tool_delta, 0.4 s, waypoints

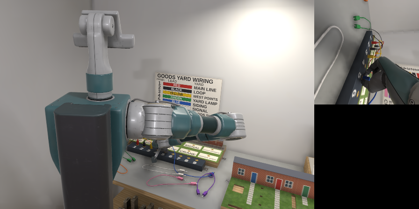R 56 630 1176, 48 69 55, -74 -2 67, 1, tips 16 35 124, 16 57 126, 6 45 62, -10 43 56, -22 42 51. Camera 675, 1 30 95, 100 -2 0

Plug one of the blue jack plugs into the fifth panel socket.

R501500502500500500504t500497499i500503499m500500500r500500500l501499501
